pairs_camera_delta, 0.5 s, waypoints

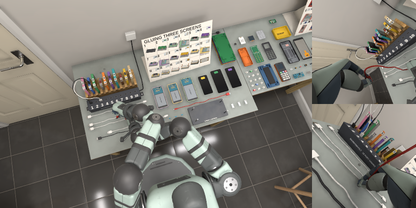R -159 103 1239, -13 19 97, -31 -94 14, 0, tips 12 37 105, 14 43 105, 5 37 58, -8 35 51. L -172 50 958, -32 51 80, 70 70 -17, 0, tips 13 -32 104, 14 -47 105, 6 -38 52, -8 -36 47. Base. Camera 1253, 2 -26 -96

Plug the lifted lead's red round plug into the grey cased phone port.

R: position x=-1 y=+3 z=+9 rotation rx=+0.0 ry=+0.0 rz=+0.0 thumb thumb_x=+1 thumb_y=+5 thumb_z=-2 index index_x=+0 index_y=-4 index_z=-2 middle middle_x=+0 middle_y=+0 middle_z=+0 ring ring_x=+0 ring_y=+0 ring_z=+0 | L: position x=+0 y=+0 z=+0 rotation rx=+0.0 ry=-0.1 rz=+0.0 thumb thumb_x=+3 thumb_y=-22 thumb_z=-10 index index_x=+5 index_y=+24 index_z=-12 middle middle_x=+0 middle_y=+0 middle_z=+0 ring ring_x=+0 ring_y=+0 ring_z=+0 | base forward=+0 left=+0 turn_left=+0.0
